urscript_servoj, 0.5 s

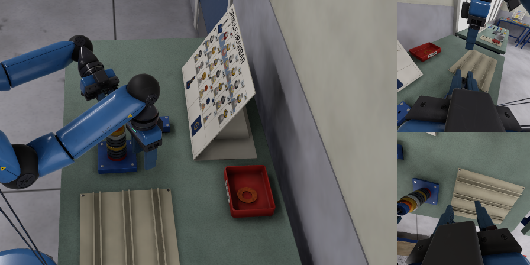R joints -25 23 89 0 -112 0, 518 -7 1052, 0 0 -100, 43 -90 0, 52. L joints 25 -7 101 70 -90 -87, 452 156 1050, 41 -85 -34, -90 -43 0, 14. Torso joints 845. Base. Camera 451 -1014 2175, 14 69 -71, 99 -13 6
servoj([-0.4441, 0.4031, 1.5551, 0.0000, -1.9556, -0.0004]) # right
rq_move(115) # right
servoj([0.4303, -0.1279, 1.7575, 1.2247, -1.5735, -1.5143]) # left
rq_move(216) # left
set_torso([0.845])
set_base([0.000, 0.000, 0.0000])

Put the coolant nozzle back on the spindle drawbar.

servoj([-0.4442, 0.4040, 1.5539, 0.0001, -1.9555, -0.0005]) # right
servoj([0.4295, -0.1271, 1.7445, 1.2227, -1.5685, -1.5239]) # left
rq_move(254) # left
set_base([0.000, 0.000, -0.0001])
